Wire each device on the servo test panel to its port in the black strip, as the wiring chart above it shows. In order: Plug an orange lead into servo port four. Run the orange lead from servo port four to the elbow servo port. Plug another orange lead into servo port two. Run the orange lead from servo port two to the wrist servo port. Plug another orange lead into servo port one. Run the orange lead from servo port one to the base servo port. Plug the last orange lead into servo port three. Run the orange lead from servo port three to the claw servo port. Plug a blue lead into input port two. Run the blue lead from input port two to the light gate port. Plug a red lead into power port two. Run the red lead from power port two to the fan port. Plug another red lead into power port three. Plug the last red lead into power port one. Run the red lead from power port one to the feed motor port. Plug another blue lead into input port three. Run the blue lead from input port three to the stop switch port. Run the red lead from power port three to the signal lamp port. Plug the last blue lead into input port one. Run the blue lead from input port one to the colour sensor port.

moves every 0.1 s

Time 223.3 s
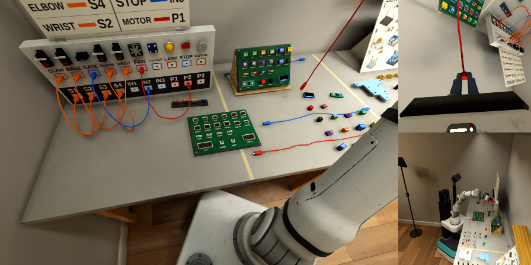C555 R590509388436551558433500426012e577525291 E521556

R477544504497493497500
R466539499497491496500
R455529493497489495500
R449523489496486494500
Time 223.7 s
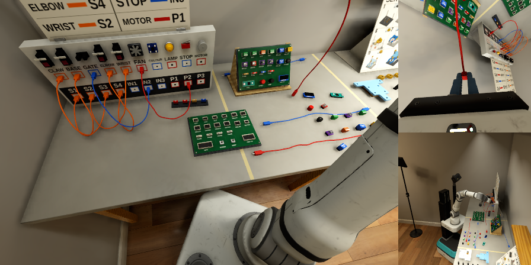C555 R578523388433555549441500419012e568520286 E521556

R449522487495484493500
R450522487495482492500
R452522487496482492500
R454523487496482492500
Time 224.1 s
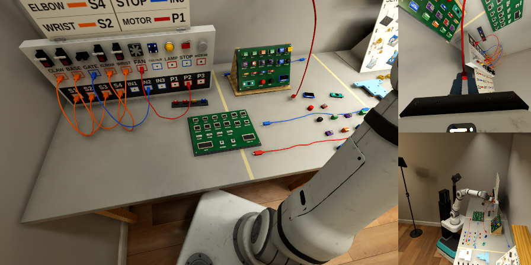C555 R555534382430566526465500406012e560518284 E521556

R456525488496483491500
R455529490497487491500
R454533493498492491500
R456537496498499492500
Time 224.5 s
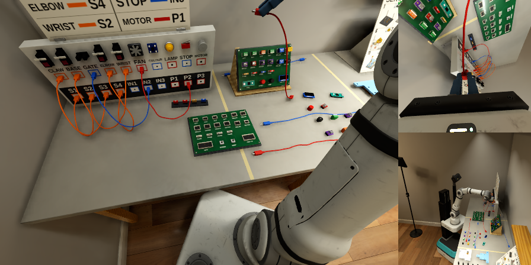C555 R536546378436576512481500402012e553516282 E521556

R458539500498506493500
R462540503499513494500
R466540505499517495500
R470538507499519497500
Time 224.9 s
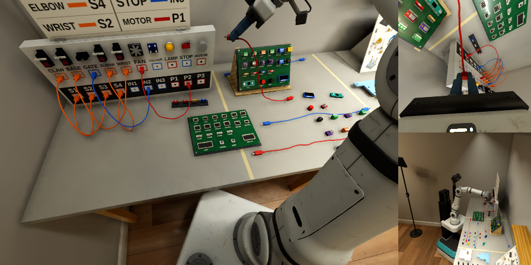C555 R521563379445581521463499407012e547514275 E521556

R474536508499521498500
R477534507499521498500
R479533506500521499500
R481533505500521499500
